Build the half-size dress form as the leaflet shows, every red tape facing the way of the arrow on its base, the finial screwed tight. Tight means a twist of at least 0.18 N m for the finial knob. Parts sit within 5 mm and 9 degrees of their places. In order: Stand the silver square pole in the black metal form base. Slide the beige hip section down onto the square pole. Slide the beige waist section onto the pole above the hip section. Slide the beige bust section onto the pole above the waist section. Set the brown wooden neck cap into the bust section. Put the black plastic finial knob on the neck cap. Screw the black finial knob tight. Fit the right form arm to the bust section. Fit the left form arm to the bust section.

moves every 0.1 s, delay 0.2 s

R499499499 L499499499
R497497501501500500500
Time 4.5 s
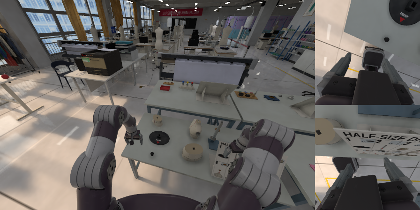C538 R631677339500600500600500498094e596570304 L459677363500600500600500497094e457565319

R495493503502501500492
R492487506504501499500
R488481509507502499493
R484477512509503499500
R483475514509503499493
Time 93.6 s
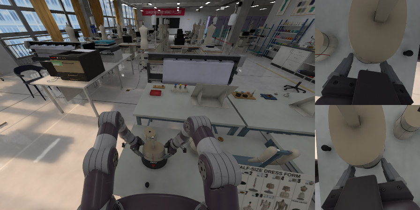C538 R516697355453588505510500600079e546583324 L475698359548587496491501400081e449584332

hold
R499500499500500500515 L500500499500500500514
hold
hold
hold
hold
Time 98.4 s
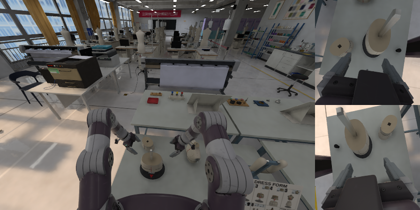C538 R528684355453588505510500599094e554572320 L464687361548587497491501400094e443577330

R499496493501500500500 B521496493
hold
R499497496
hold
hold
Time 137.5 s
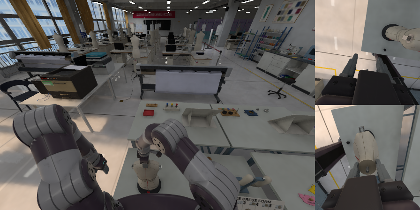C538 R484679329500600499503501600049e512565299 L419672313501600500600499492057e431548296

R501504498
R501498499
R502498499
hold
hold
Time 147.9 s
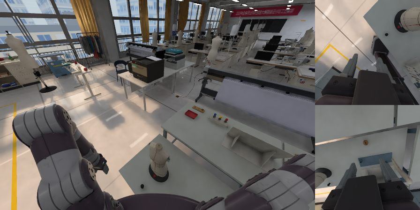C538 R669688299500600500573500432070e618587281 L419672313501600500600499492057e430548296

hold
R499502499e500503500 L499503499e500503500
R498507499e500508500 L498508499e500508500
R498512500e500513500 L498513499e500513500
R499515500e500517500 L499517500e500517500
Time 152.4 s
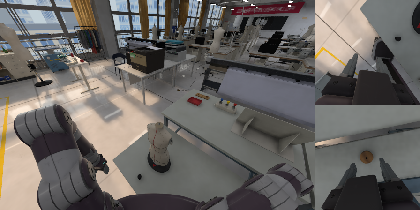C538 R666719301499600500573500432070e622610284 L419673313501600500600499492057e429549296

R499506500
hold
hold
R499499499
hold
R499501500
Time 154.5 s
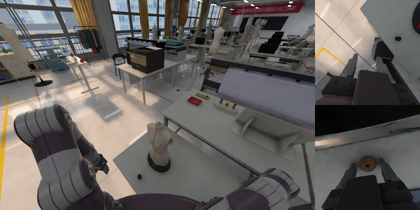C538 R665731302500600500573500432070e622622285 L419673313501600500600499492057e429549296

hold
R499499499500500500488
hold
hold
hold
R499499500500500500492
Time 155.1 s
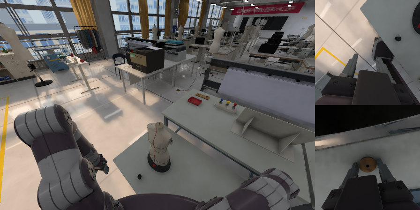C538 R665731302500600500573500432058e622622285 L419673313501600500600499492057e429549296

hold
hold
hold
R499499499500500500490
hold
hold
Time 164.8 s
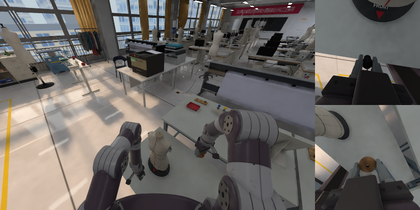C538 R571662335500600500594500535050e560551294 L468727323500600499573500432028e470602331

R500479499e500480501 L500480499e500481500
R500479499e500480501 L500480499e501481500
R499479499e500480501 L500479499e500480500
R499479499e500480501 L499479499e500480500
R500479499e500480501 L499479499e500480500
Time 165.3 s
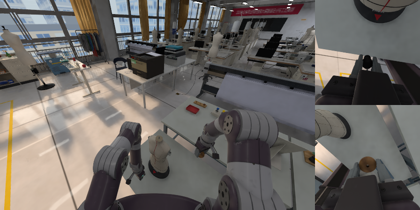C538 R571662335500600500594500535050e560551294 L468727323500600499573500432028e470602331

R500478499e500480500 L500479499e500479500
R499479499e500480500 L500479499e501480500
R499481498e500481501 L500481499e500482501
R500479498e500480501 L499479499e500480500
R500479499e500480501 L499479499e500480500
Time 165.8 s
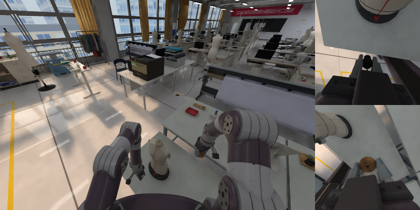C538 R571662335500600500594500535050e560551294 L468727323500600499573500432028e470601331

R499480499e500481502 L500481499e500481500
R499485499e500483504 L500485499e501486501
R500489499e501487504 L499488499e500489501
R500494499 L499493499
hold
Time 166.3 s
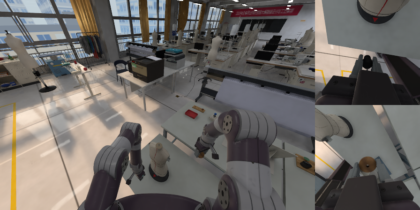C538 R571664335500600500594500535050e560551295 L468729323500600499573500432028e470602331

hold
L500499499
hold
hold
R496498499500499500500 L497494501
R493499500500498500500 L495489502
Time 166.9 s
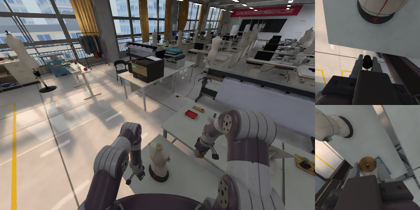C538 R571664335500600500594500535050e560550295 L468729323500600499573500432028e470602331

R489499501500497500500 L493483503
R485499502500496500500 L491477506
R480499503501495500500 L488470508
R477500503501494500500 L487466511
R475500503500493500500 L486464513
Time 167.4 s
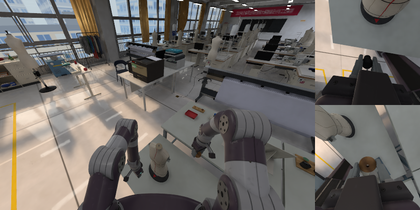C538 R565664336500600500592500540050e558550296 L465720326500600500573500432028e466594330

R474500504500493501500 L487463515
R474500505500493501500 L489463517
R475500505500493500500 L489465517500500500500
R475499504500493500500 L490467518
R474499504500493501500 L491468517
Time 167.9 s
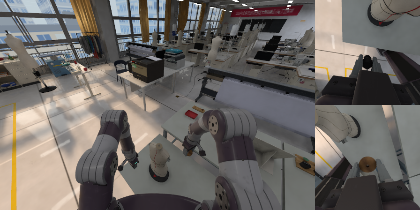C538 R552664339501600500585499552050e551551298 L458700334500600500573500431028e458575325

R474500504500494501500 L493469518
R475500504500494501500 L495471521
R475499505501493501500 L497472524500500501500
R475500505501493501500 L498472527
R475500504500493501500 L500473530
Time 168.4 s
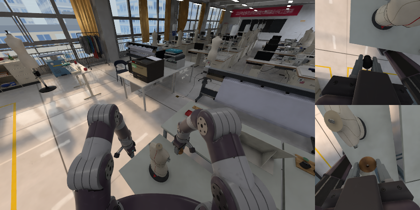C538 R537665342501600500578500562050e544552300 L454683346500600500573500431028e455563318

R475499504500493500500 L502474533
R476500504500493500500 L504475534
R477500504500493501500 L505477533
R481500503500495501500 L506481529
R485500502500496501500 L505485524
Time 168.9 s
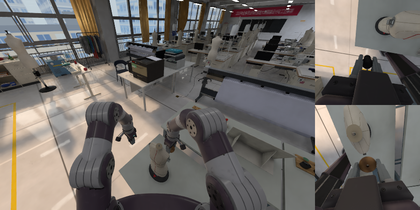C538 R524665345501600500569500572050e537555302 L455669363500600500573500431028e455559317

R489500501500497501500 L504490517
R493499500501498500500 L503493511
R497499499 L502496504
R499499498
hold
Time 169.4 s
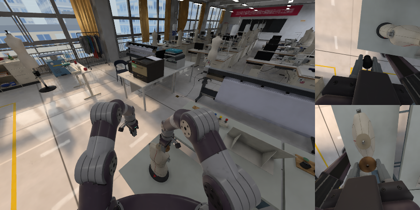C538 R517665346501600500564500576050e533556302 L457663374500600500573500431028e457562319

hold
hold
hold
R502499499
hold
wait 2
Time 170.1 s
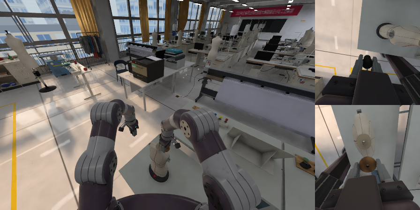C538 R517665347500600500564500576050e533556302 L457663374500600500573500431028e457562320

R499500500
R496502503
R492503506
R488504508
R486504510
R485504511
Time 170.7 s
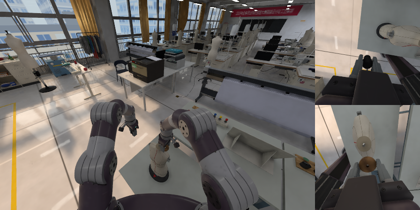C538 R515666348501600500565500576050e532558304 L457663374500600500573500431028e457562320

R486504510
R487504509
R491502506
R495501503
R498500501
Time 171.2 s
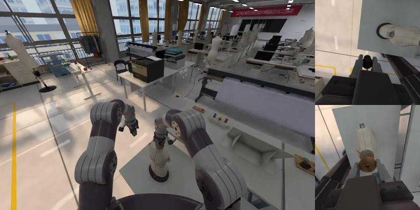C538 R507669354501600500565500576050e527563309 L457663374500600500573500431028e457562319

hold
hold
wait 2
R500500499
R500500500
R500501500
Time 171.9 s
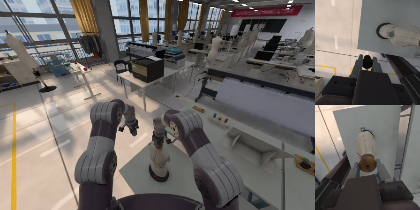C538 R505670356500600500564500576050e526564309 L457663374500600500573500431028e457562319

R501502499
R501503499
R501503498
R501503498
R501503499
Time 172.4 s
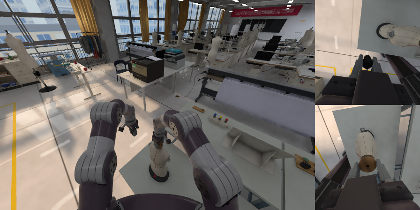C538 R505671356501600500564500576050e526565310 L457663374500600500573500431028e457562319

R501503499
R500503499
R500502499
R501502499
R501503499
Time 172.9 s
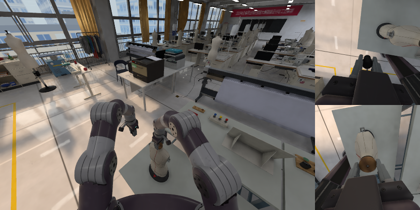C538 R505673356501600500565500576050e525567311 L457663374500600500573500431028e457562319

R501503499
R501503499
R501503498
R501499498
R501499499
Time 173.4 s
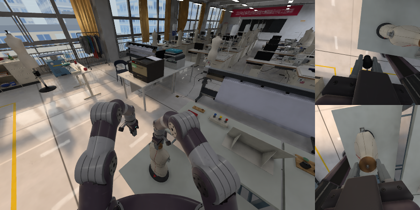C538 R505675356500600500564500576050e525568312 L457663374500600500573500431028e457562320

hold
hold
hold
hold
R501499498500500500515
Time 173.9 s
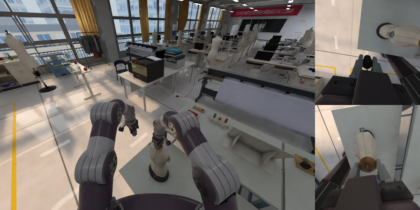C538 R505675356500600500564500576050e525567311 L457663374500600500573500431028e457562319

R501499498500500500506
hold
hold
R500499499500500500512
hold
hold
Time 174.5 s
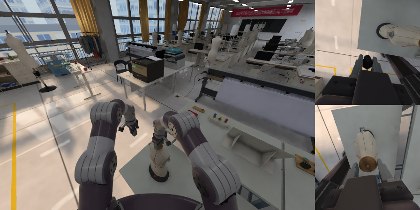C538 R505675356501600500564500576056e525567311 L457663374500600500573500431028e457562319

hold
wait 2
R501493499
R501486499
R501480499
R502476498
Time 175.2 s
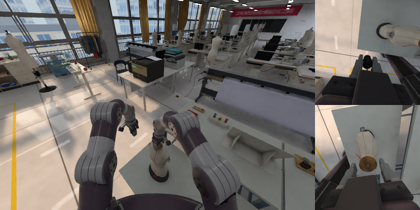C538 R505674356501600500564500576068e525567311 L457663374500600500573500431028e457562319

R508480496499503501500
R518486493499507501500
R533491490500509500500
R544494486500511499500
R547496486500513500500
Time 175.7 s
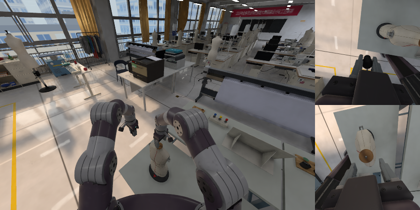C538 R509663355499600500568501573068e530560307 L457663374500600500573500431028e457562320

R544498487500513500500 L502498498
R542499488499514499500 L506498497
R540500490499514499500 L511499495
R541501490500515499500 L519499492
R542500490500515499500 L526497489
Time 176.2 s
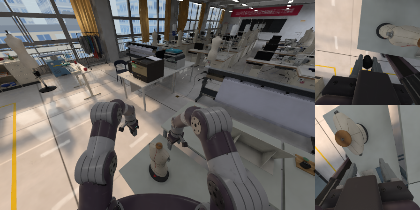C538 R532662349499600500584501555068e542554302 L458663374500600500573500431028e457562319

R542500490500514499500 L532496487
R539500491500513499500 L534496486
R533501492499511499500 L534497486
R527501493500509499500 L534497486
R519500495500507499500 L533497487
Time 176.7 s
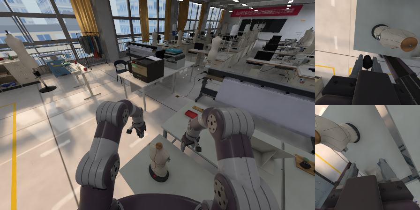C538 R554662344499600500595501530068e552552299 L472662368499600500573501432028e465559316

R512500497500505499500 L532497486
R506500498 L533497486
L533497486
L531497487
L527497488
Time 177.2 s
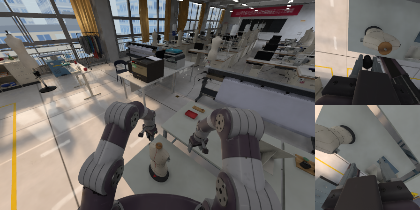C538 R564663342500600500598501519068e557552298 L491661361499600500573501431028e474557312

L520498491
L513498493
L506499496
hold
L499499499
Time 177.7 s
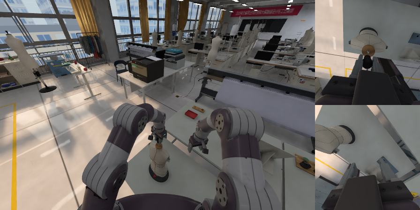C538 R564663342500600500598500519068e557552299 L504660356499600500573501431028e481557309

R499499499
hold
hold
L498499498
R498499499
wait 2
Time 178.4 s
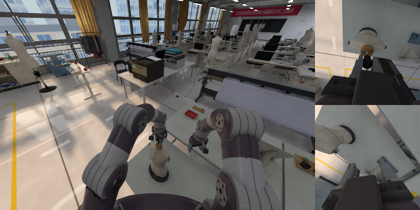C538 R564663342500600500598500519068e557552298 L505660356500600500573500431028e481557309

hold
L499505500
L500511500
L500514500
L500513500
L499511500
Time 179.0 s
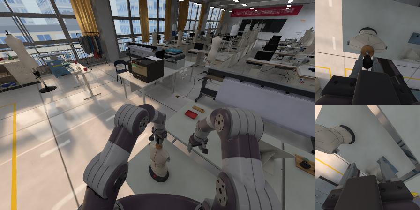C538 R564663342500600500598500519068e557552299 L505662356499600500573500431028e482559310

L499507499
L499503499
hold
hold
hold
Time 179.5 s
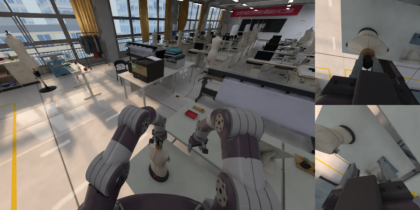C538 R564663342500600500598500519068e557552298 L505668357499600500573500431028e483561312

L499500498
hold
L499501498
hold
L499501499
L499502499
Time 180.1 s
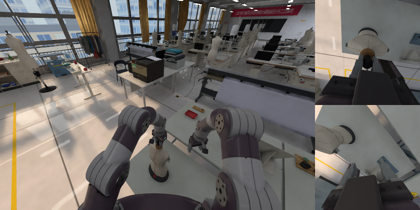C538 R564663342500600500598500519068e557552298 L505668356499600500573500431028e483562312

L499502499
L498501499
L498502499
L499499499
hold
hold
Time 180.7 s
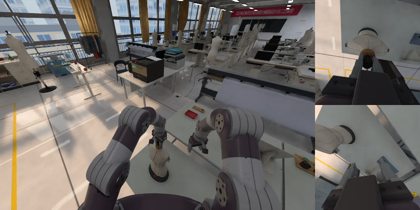C538 R564663343500600500598500519068e557552299 L505669357500600500573500431028e483562313

hold
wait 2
L499499499500501500500
L499500499500508500500
L499501499500516500500
L499501498500526500500
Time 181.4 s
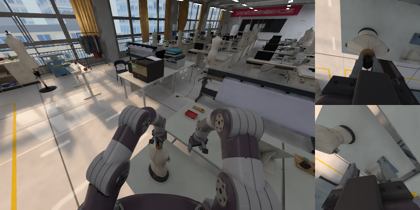C538 R564663342500600500598500519068e557552299 L505669357500600500572500431028e483562313

L498501498500535500500
L499501499500541500500
L499501499500544500500
L499501499500546500500
L499501498500546500500
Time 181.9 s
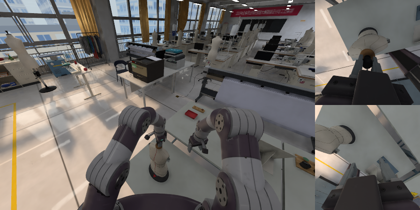C538 R564663342500600500598500519068e557552299 L505669357500600500526500404028e483562313

L499501498500546500500
L499501498500545500500
L499500499500545500500
L499500499500546500500
L498501499500544500500
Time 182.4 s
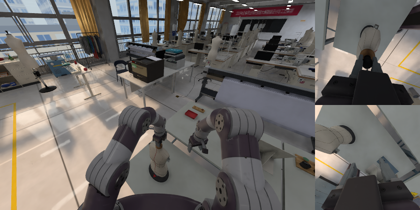C538 R564663342500600500598500519068e557552299 L505669357500600500444500417028e483562313

L498501499500540500500
L499500498500532500500
L499500498500522500500
L499500499500512500500
L499500499500504500500
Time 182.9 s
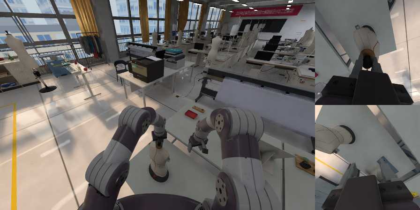C538 R564663342500600500598500519068e557552299 L505669357500600500402500480028e483562313

hold
hold
L499500499500500500506
hold
hold
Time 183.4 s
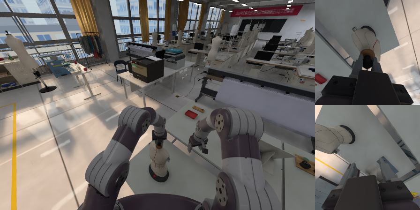C538 R564663342500600500598500519068e557552299 L505669357500600500400500492028e483562313

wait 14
L499499499500500500516
hold
hold
hold
hold
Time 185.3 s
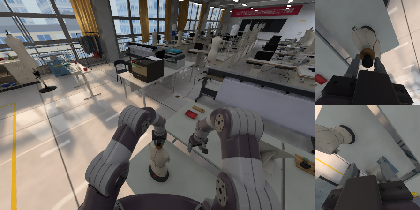C538 R564663342500600500598500519068e557552298 L505669357500600500400500492044e483562313

hold
hold
hold
hold
hold
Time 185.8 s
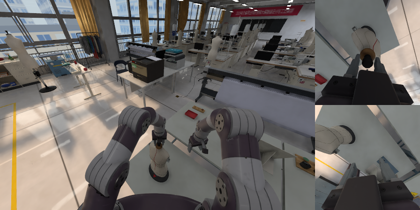C538 R564663342500600500598500519068e557552299 L505669357500600500400500492044e483562313

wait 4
L499499499500494500500
L499499499500482500500
L499500499500473500500
L499499498500470500500
L500499498501470500500
